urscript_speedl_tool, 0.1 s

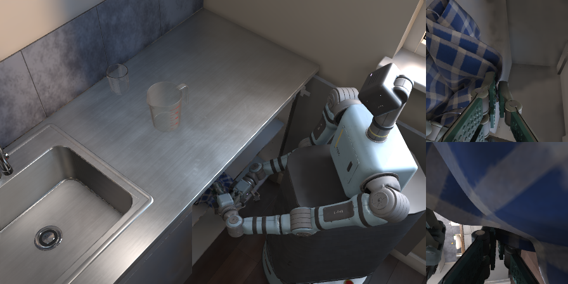R 106 1536 866, -62 15 -77, 9 99 12, 1. L 68 1453 931, -29 31 91, -10 -95 29, 2. Camera 2090, 3 78 62, 100 -4 0

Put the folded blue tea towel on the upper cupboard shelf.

speedl(in_tool([-0.038, -0.004, -0.007, -0.02, -0.10, 0.00]), a=5) # right
rq_move(255) # right
speedl(in_tool([0.000, 0.000, 0.000, 0.00, 0.00, 0.00]), a=5) # left
rq_move(255) # left
